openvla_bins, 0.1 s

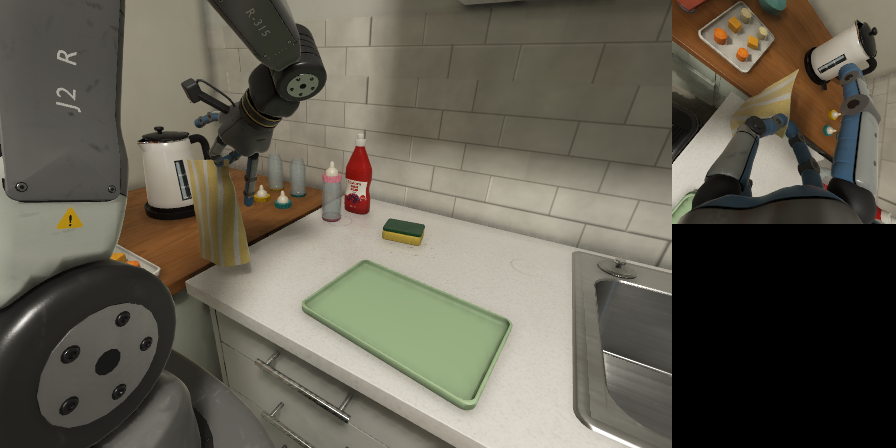R -193 -108 557, -62 39 68, 58 -35 74, 0, tips 0 -4 123, 75 0 122, 0 7 125, -83 0 119. Camera 384, 2 -90 -43

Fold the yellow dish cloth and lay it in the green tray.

120 131 122 128 128 128 0 128 128 128 128 128 128 128 128 128 128 128 128
